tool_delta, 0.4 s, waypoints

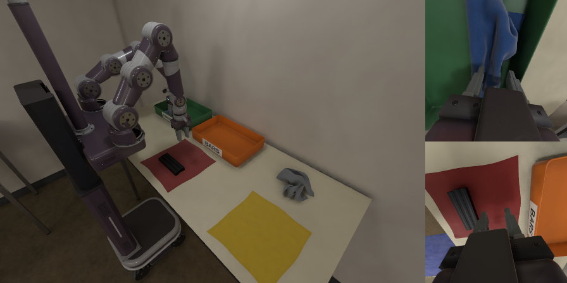R -174 644 856, -1 100 1, 72 0 69, 38. L -284 704 1217, -12 99 -12, -72 -16 -68, 50. Base. Camera 760, -2 62 78, 100 3 0

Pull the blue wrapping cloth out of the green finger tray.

R500500500 L484496461511500500520 B500500500
